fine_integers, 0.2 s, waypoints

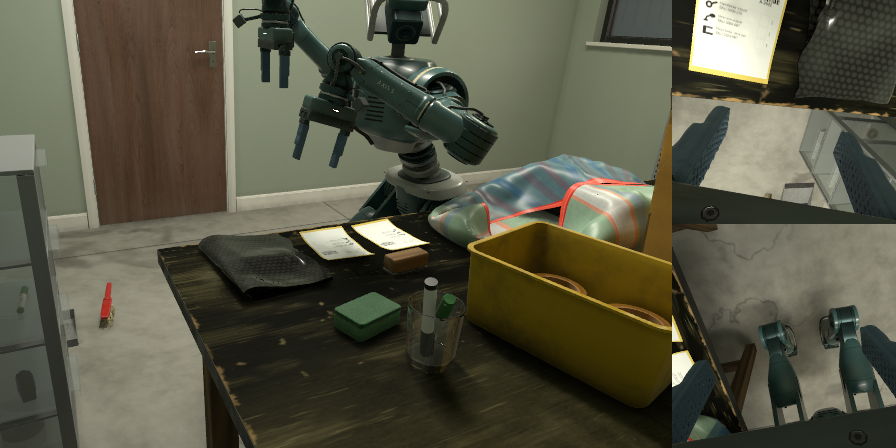R 414 41 314, 0 0 -100, 0 -100 0, 110. L 422 303 182, 27 0 -96, 96 -1 27, 80. Camera 905 1284 450, -45 -82 -36, -88 46 5
41440,4121,31412,31414,5,4,11000,42156,30333,18215,20797,20662,2884,7954

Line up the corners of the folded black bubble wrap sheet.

done
